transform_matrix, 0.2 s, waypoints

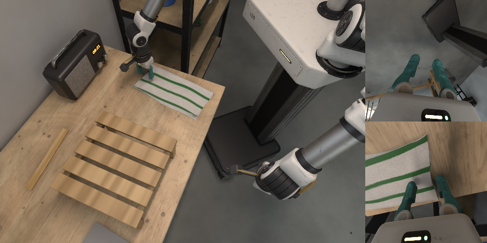R 545 -200 31, -2 3 -100, 60 -80 -4, 40. L 363 367 115, -25 -19 -95, -75 -58 31, 26. Camera 658 425 771, -20 -42 -88, -92 38 3
right matrix: 0.796 0.605 -0.025 0.545 0.605 -0.795 0.030 -0.200 -0.001 -0.039 -0.999 0.031; gripper: 0.040
left matrix: 0.611 -0.752 -0.246 0.363 -0.791 -0.581 -0.190 0.367 0.000 0.311 -0.951 0.115; gripper: 0.026

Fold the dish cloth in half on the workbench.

right matrix: 0.801 0.598 -0.022 0.546 0.599 -0.800 0.038 -0.202 0.005 -0.043 -0.999 0.017
left matrix: 0.611 -0.752 -0.246 0.362 -0.792 -0.581 -0.190 0.367 0.000 0.311 -0.951 0.115
